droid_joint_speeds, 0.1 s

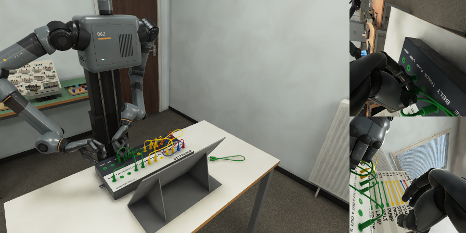R joints -17 70 -53 105 29 42 -26, 347 -234 175, 67 35 -66, 19 77 60, 25, tips 17 26 124, 25 67 124, 6 67 124, -13 40 66. L joints -33 3 -36 98 -161 31 78, 278 -87 94, 59 5 -80, 6 99 11, 4, tips 18 -35 124, 24 -55 124, 6 -55 125, -14 -43 57. Torso joints 901. Base. Camera 1104 -448 763, -68 57 -46, 63 77 2

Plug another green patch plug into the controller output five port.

[0.00, 0.00, 0.00, 0.00, 0.00, 0.00, 0.00, 0.74, 0.000, 0.000, 0.000, 0.000, 0.000, 0.000, 0.000, 0.000, 0.000, 0.000, 0.000, 0.000, -0.01, -0.01, 0.00, -0.01, -0.01, -0.01, 0.00, 1.00, 0.000, 0.000, 0.000, 0.000, 0.000, 0.000, 0.000, 0.000, 0.000, 0.000, 0.000, 0.000, 0.000, 0.000, 0.000, 0.00]
